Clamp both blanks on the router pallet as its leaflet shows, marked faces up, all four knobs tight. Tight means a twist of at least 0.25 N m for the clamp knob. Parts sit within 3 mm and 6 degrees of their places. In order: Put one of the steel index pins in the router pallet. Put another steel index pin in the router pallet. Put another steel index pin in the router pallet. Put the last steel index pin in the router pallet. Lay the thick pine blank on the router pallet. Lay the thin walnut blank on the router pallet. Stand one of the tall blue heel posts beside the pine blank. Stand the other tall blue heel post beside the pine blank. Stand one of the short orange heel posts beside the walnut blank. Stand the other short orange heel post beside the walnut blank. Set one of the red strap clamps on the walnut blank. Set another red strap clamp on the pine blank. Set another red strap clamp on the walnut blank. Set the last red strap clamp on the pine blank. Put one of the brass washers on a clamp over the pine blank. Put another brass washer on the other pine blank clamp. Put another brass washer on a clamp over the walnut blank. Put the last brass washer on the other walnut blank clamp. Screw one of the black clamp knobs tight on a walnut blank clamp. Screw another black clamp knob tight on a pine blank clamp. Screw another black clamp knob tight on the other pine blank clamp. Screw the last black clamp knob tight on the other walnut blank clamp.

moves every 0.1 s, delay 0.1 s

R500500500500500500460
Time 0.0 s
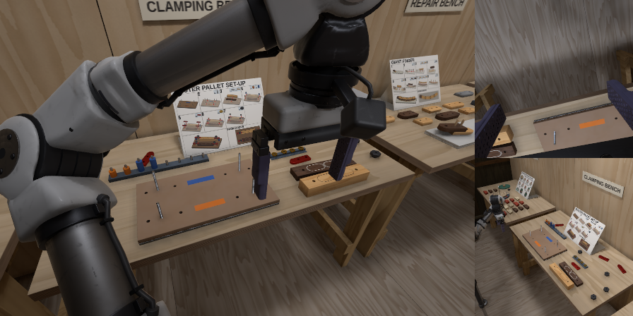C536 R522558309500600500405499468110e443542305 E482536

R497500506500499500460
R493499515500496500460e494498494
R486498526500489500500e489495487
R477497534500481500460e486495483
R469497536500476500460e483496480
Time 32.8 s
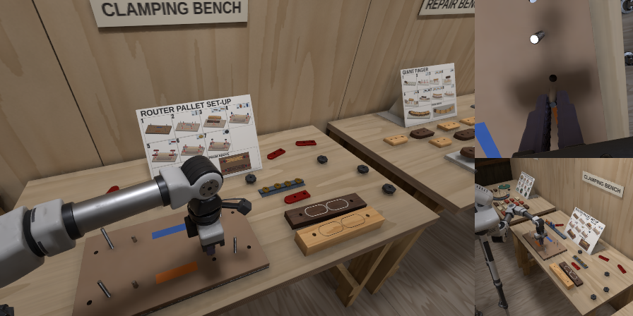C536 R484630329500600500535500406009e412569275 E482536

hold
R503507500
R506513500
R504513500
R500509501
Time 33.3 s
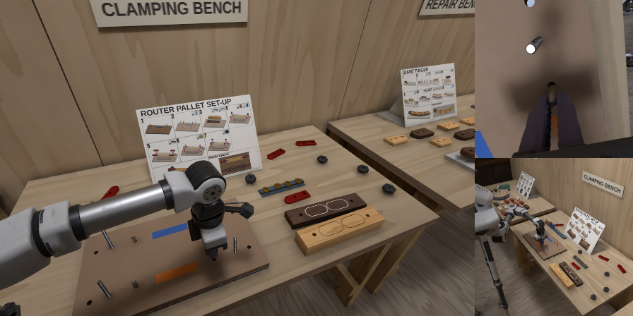C536 R486634329500600500535500406009e412571276 E482536

R498508501
R497509501
R498511500
R500513500
R501508500
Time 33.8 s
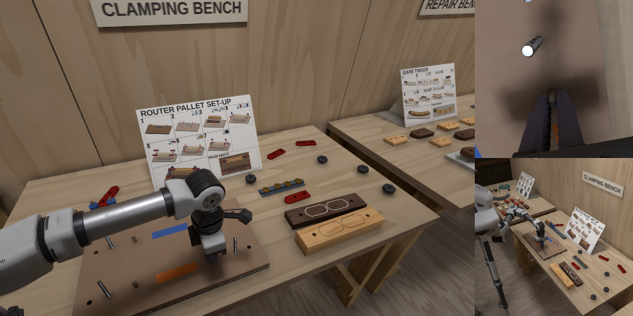C536 R485639330500600500535500406009e412573276 E482536

R500503500
R500502500
hold
R500502500500500500521
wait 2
R500502500
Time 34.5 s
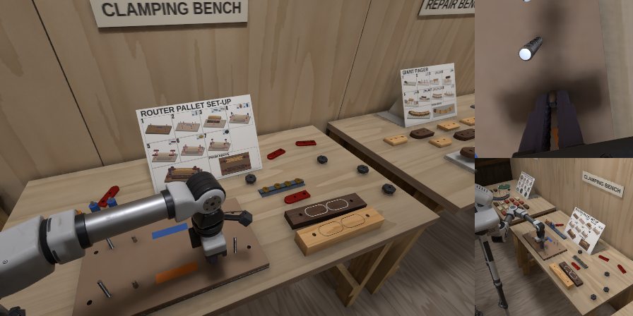C536 R485640330500600500535500406011e412574277 E482536

hold
hold
hold
hold
R500489500500500500539e500497499
R503478501e501493501
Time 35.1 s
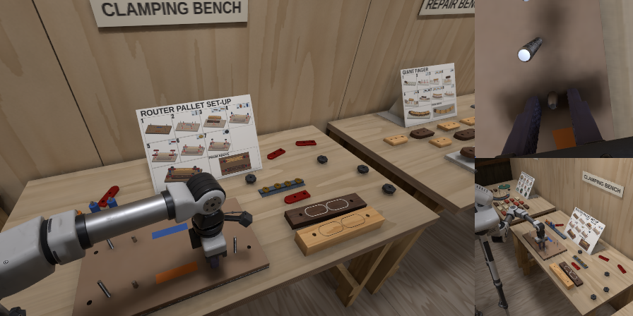C536 R485640330500600500535500406030e412574277 E482536

R516473504
R530473508
R542479512
R548486514
R551490515
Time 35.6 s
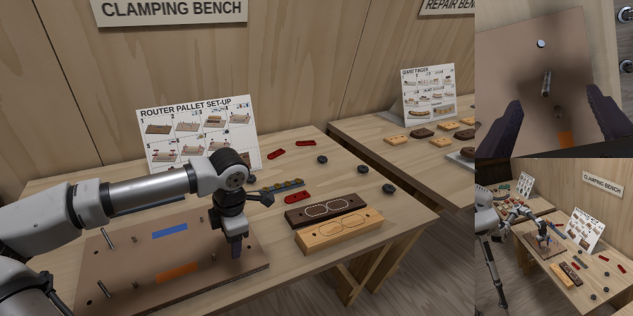C536 R499627334500600500535500406069e418568287 E482536

R552492514
R552492514
R551492514
R551492514
R551492514
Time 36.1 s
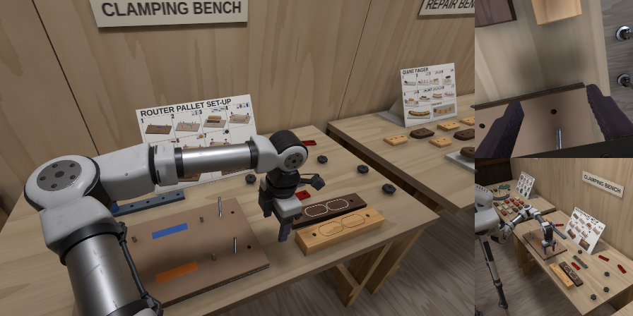C536 R527623342499600500535500406069e439563311 E482536

R551492514
R551492515501499499500
R551492515
R550492514
R549492514
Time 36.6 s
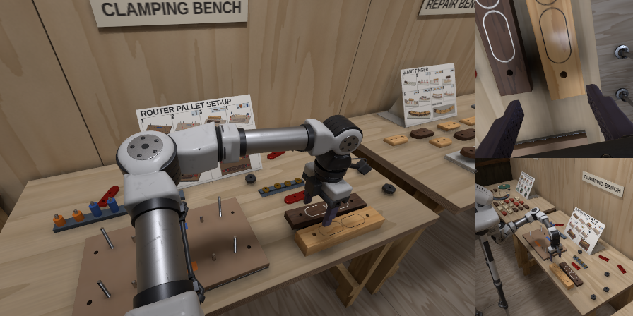C536 R555618349500600500536500407069e464560325 E482536

R546493513
R536494510
R525496507
R513498504
hold
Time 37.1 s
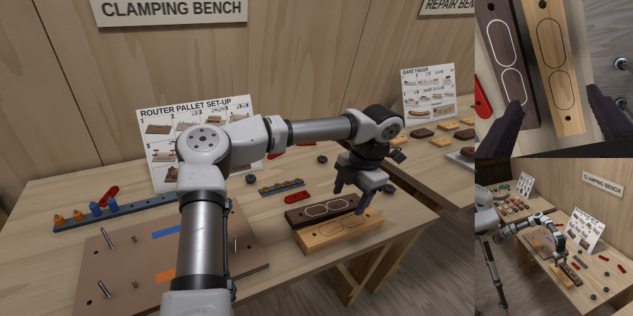C536 R574615355500600500536500407069e486559330 E482536

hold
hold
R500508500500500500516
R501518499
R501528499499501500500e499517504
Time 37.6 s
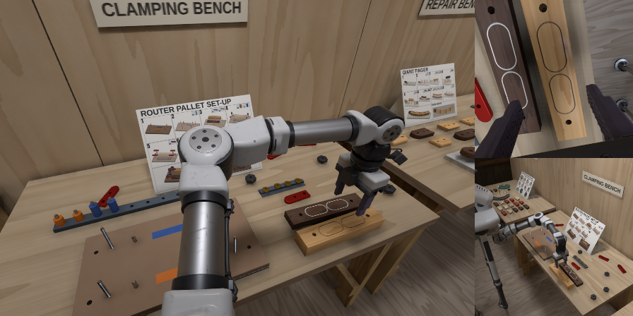C536 R575618355500600500536500407069e487560330 E482536

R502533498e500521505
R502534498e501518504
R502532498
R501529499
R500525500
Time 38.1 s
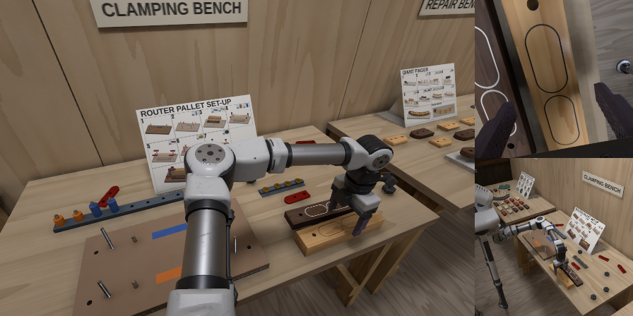C536 R575635354500600499535500406085e487569332 E482536

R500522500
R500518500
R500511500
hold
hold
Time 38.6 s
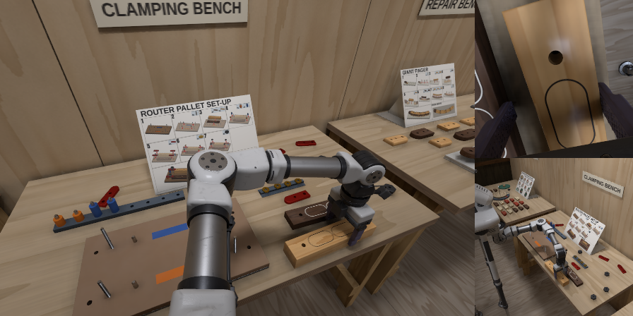C536 R575644354500600499535500406085e488574333 E482536

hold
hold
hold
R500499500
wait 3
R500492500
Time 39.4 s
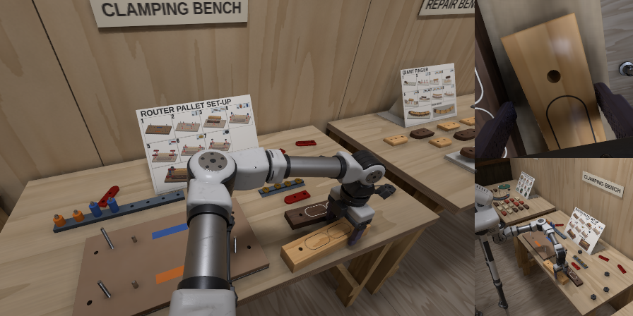C536 R575644354500600500535500406085e488574333 E482536

R500482499
R499471499
R497464498
R492461494500499500500
R485462490500498500500
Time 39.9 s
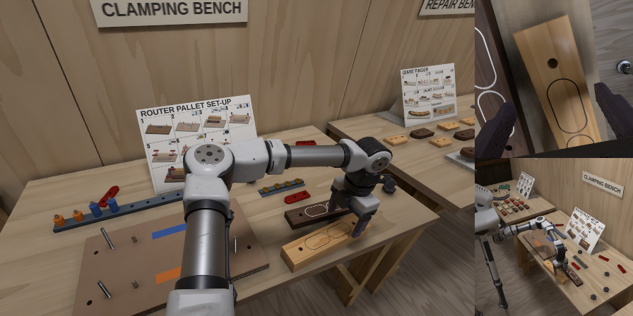C536 R575632353500600500535500406085e487568332 E482536

R479468486500496500500
R477475484500495500500
R480483486500496500500
R485490490
R492496494
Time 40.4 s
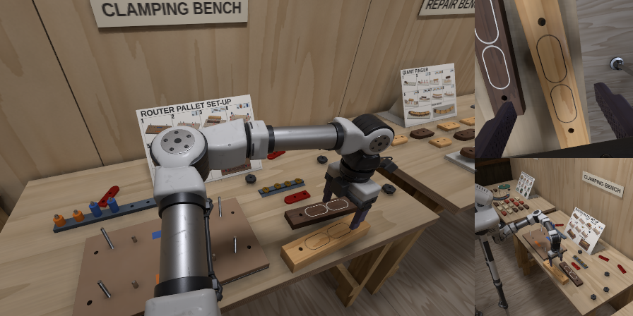C536 R565617346501600501542500409085e476559328 E482536

R498499498
hold
hold
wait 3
R500501501
hold
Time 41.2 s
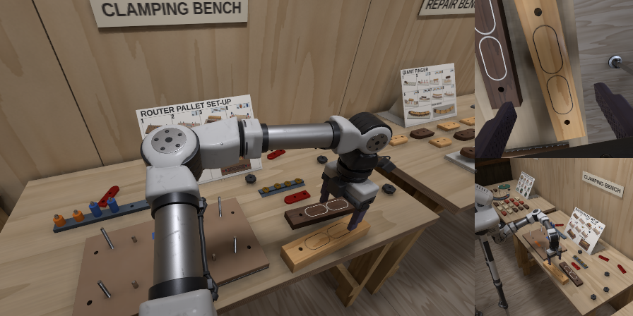C536 R563616345500600500542500409085e474558327 E482536

R500500500
hold
hold
R500512500500499500500
R500524500
R500535499
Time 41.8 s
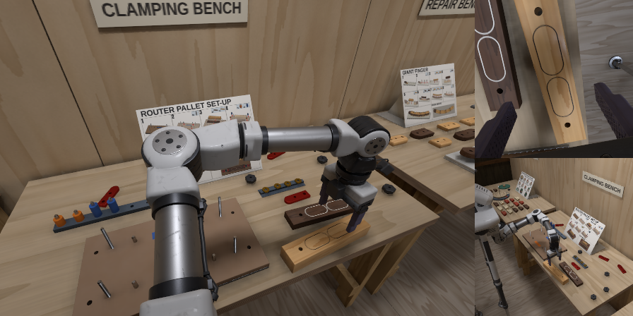C536 R563619345500600500543500410085e473559328 E482536

R500540499500499500500
R500540499
R500535499
R500529499
R500524500
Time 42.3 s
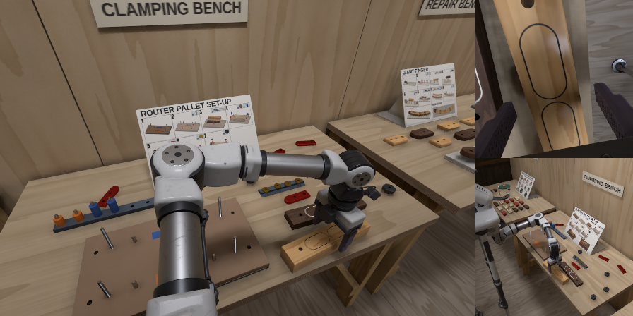C536 R563640344500600500544500410085e474570330 E482536

R500513500500500500500
R500504500
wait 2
R500500500500500500460
R500500500500500500460
R500500500500500500460
hold
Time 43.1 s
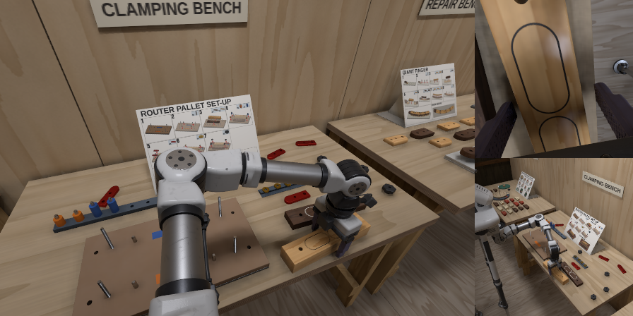C536 R563644345500600500544500410085e474571330 E482536

R500500500500500500460
R500500500500500500460
R500500500500500500490
R500500500500500500490
R500500500500500500490
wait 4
R500491500
R500482500
